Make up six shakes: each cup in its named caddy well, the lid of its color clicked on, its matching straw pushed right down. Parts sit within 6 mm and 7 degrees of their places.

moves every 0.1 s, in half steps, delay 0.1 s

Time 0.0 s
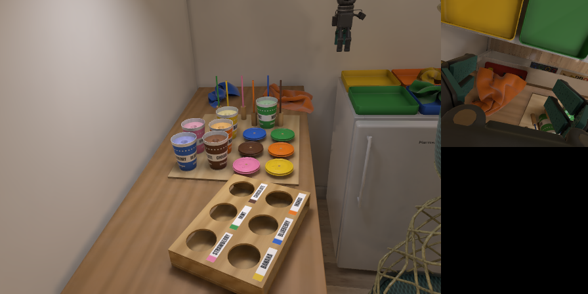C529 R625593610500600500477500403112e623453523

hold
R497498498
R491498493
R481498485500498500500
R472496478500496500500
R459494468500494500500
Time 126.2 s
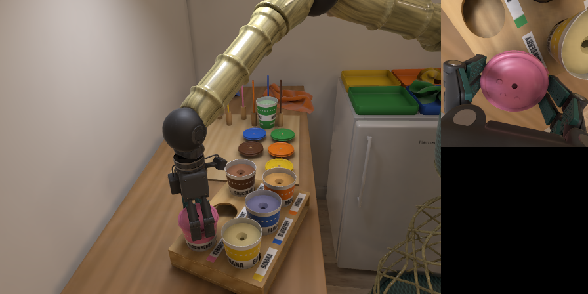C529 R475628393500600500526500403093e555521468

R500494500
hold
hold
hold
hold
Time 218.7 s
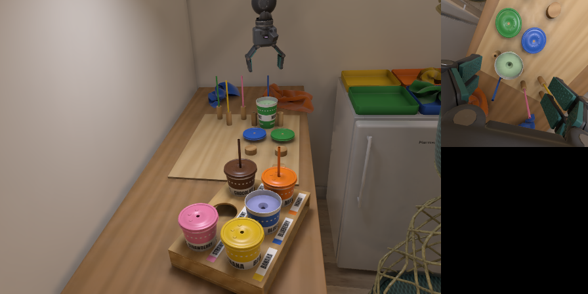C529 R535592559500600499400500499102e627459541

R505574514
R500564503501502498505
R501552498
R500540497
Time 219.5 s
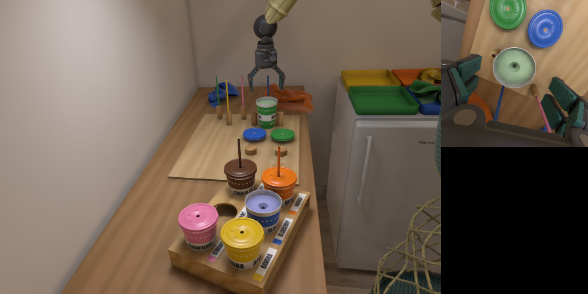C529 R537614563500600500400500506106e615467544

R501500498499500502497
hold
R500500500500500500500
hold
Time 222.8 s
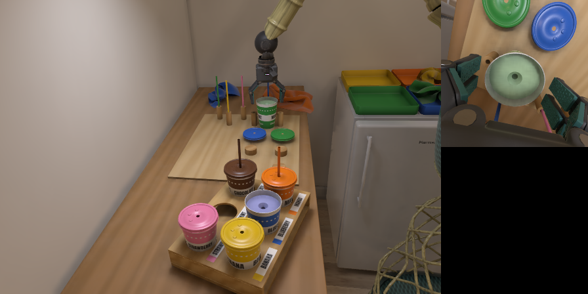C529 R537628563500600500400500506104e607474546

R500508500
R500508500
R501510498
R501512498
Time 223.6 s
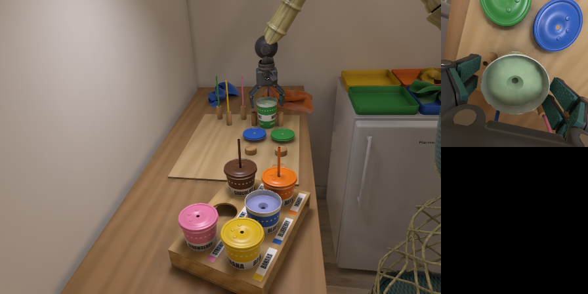C529 R537632563500600500400500506104e605476547

hold
hold
R500498500500500500476
hold
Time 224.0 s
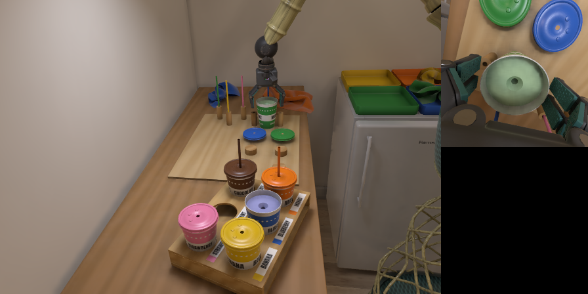C529 R537632563500600500400500506104e605476547

hold
R501500498
hold
hold
R501500498500500500493
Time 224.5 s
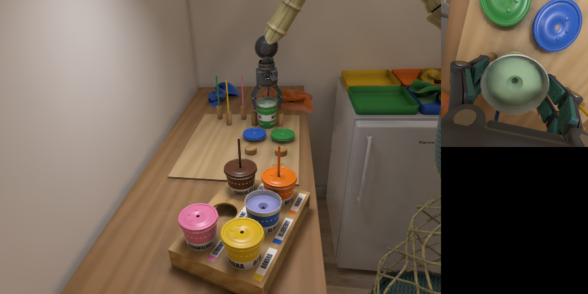C529 R537632563500600500400500506085e605476547

R501500498500500500504
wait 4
R500494500
R500486500e510494503
R500472500e517486501
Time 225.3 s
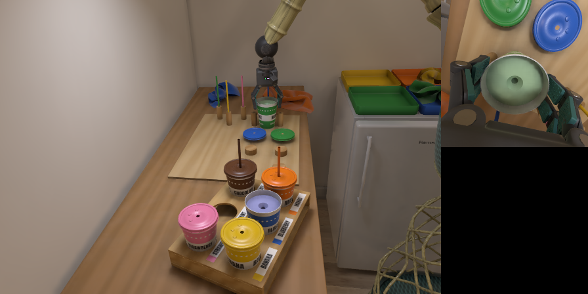C529 R537631563500600500400500506085e606476547

R501460498e524478496
R501444498e531472493
R500434497e536468493
R498422499e541464489
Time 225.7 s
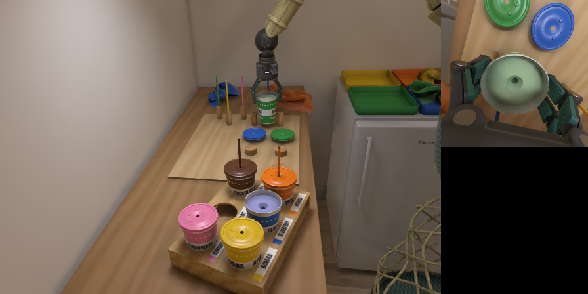C529 R537622563500600500400500506085e612470546

R498412499e547462486
R498402499e552460485
R500398497e553462483
R499398494500498500500e552464482
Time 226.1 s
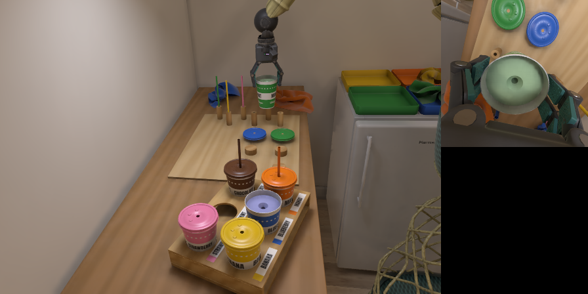C529 R537603563500600500400500506085e624461542

R497400488501496498500e549466480
R492402474501490498500e543468477
R488408460500486500500
R481422442500480500500
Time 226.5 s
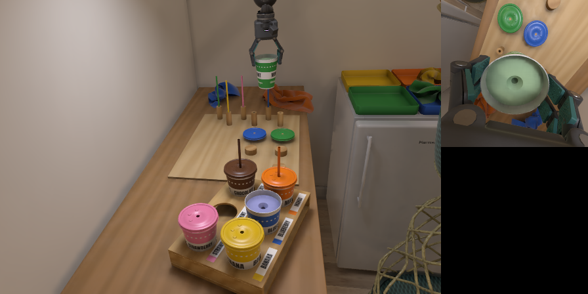C529 R536584560500600500400500502085e631456539

R474438426500474500500
R469462415500470500500e498492480
R469480410500466500500e488498486
R470490405498464499500e479502484
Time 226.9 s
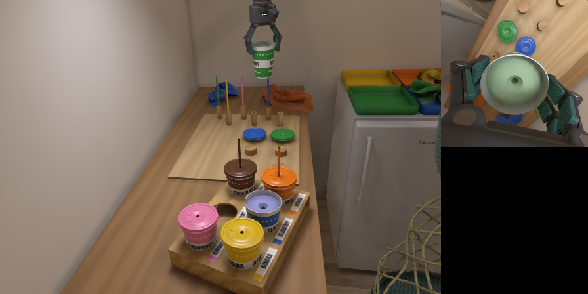C529 R530571543500600501402500480085e633452532

R471496404497466500500e475504483
R468498404499466502500e472504484
R468496404499464502500e469506481
R468496404499464502500e468508480
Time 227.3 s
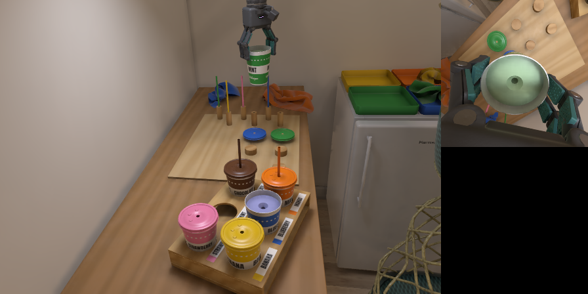C529 R525570525500600500409501458085e629452529

R470498405500466500500e465508480
R470498405500466500500
R469500403497464500500
R468498404499466502500
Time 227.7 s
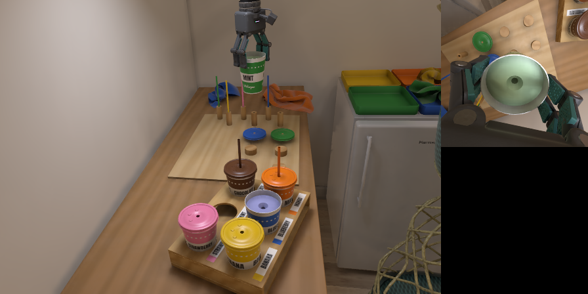C529 R517570502500600501426501433085e618454522

R470498405500466500500e460516474
R470498405500466500500
R470498405497466500500
R470498405497466500500
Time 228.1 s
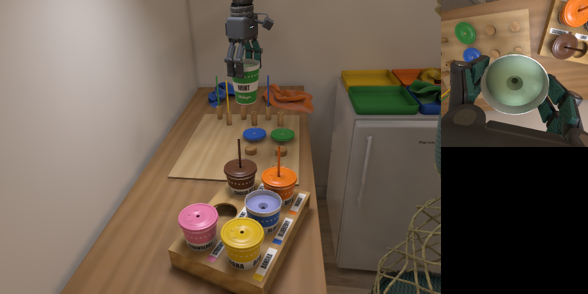C529 R510570481500600501446501416085e609457515

R472498405499464502500e456520468
R470498405499464502500e456522468
R471498407500466500500e456524466
R471500407500466500500e455526463
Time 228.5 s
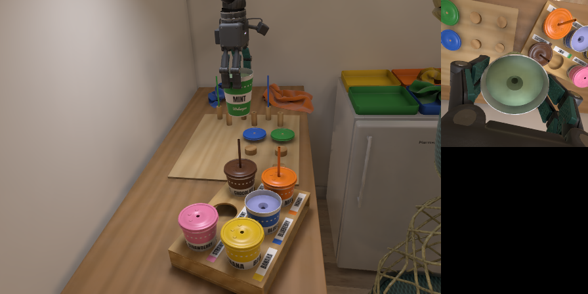C529 R503570460500600500471500404085e599462507

R470500405499466502500e455526460
R470498405499466502500e455528457
R470496405499466502500e457530454
R471498410499466502500e460532454
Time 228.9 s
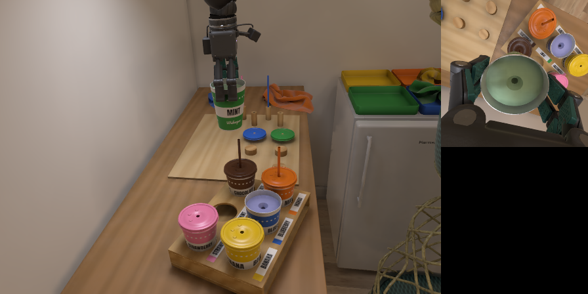C529 R496570439500600500497500400085e589469497

R472500415499468502500e460532457
R478502427500474500500
R482508438500478500500
R487518457499484502500
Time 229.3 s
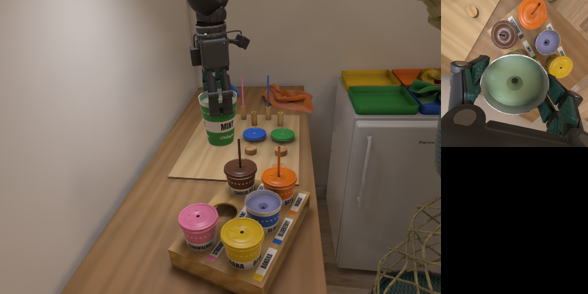C529 R490571422500600501519501402085e582475488

R491524475499490502500
R497520490
R500514497
hold
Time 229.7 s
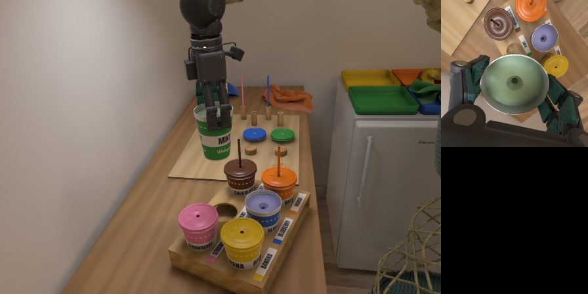C529 R489576417500600500525500403085e579478486

hold
hold
hold
hold
R501502498
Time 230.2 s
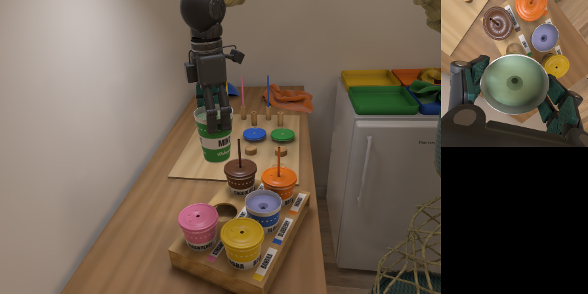C529 R489576417500600500525500403085e579478485

R501508498
R502516501
R502524501
R500534500e488516503
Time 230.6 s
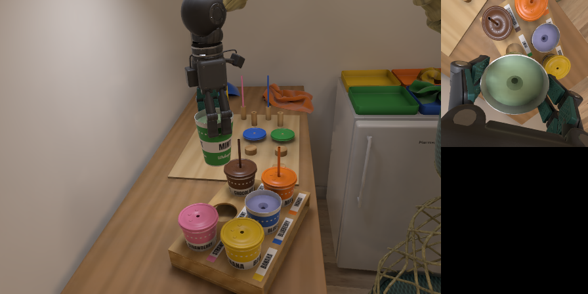C529 R489580417500600500525500403085e578479485

R500544500
R500554500
R501558498
R501560498
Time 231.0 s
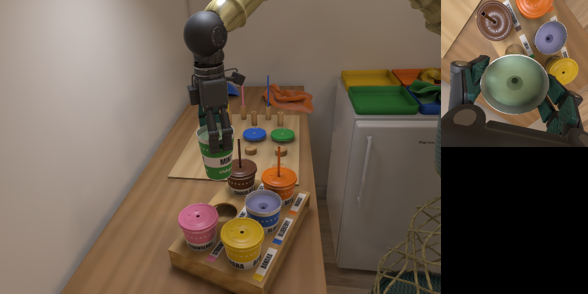C529 R489592417500600500525500403085e575484485

R501564498
R503564500e477528497
R503560500
R502558501
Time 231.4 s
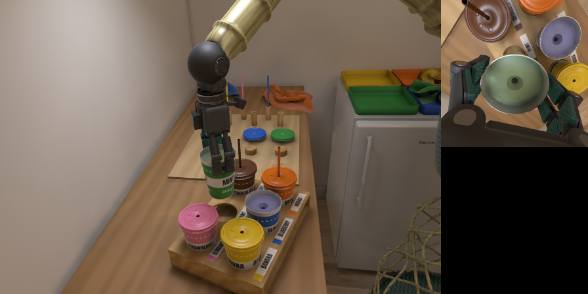C529 R489606417500600500525500403085e570489483

R502554501
R502550501
R503546500
R501540498
